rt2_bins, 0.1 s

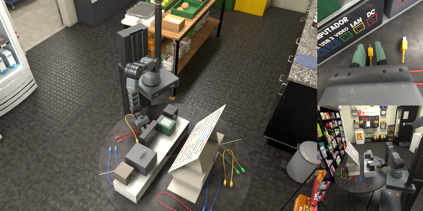R 356 -284 47, 86 -12 -50, -13 -99 0, 27. Base. Camera 1315 -997 1535, -53 45 -72, 64 77 1

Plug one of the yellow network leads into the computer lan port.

0 128 129 124 127 127 124 181 128 128 128
